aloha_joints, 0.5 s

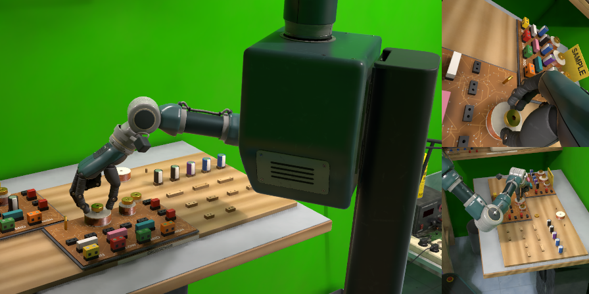R joints 19 45 -25 104 53 -63 -8, 521 -197 61, 0 -1 -100, 81 58 -1, 34, tips 15 22 124, 24 71 125, 6 71 125, -10 42 61, -22 40 55. Torso joints 786. Base. Camera -150 931 705, 31 -88 -36, -94 -35 4
[0.326, 0.790, -0.442, 1.818, 0.930, -1.105, -0.143, 0.35, 0.015, 0.022, 0.124, 0.024, 0.071, 0.125, 0.006, 0.071, 0.125, -0.010, 0.042, 0.061, -0.022, 0.040, 0.055, 0.786, 0.000, 0.000, 0.000]

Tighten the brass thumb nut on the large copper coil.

[0.666, 0.709, -0.628, 1.371, 1.517, -1.523, -1.377, 0.36, 0.015, 0.022, 0.124, 0.024, 0.071, 0.125, 0.006, 0.071, 0.125, -0.010, 0.041, 0.066, -0.021, 0.039, 0.059, 0.786, 0.000, 0.000, 0.000]
